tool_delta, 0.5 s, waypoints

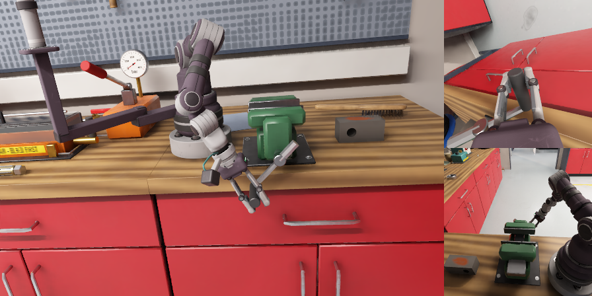R 38 340 577, 46 89 -4, -88 46 8, 20. Camera 1201, -3 36 93, 100 9 0

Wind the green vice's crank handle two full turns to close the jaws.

R500470396501500500480
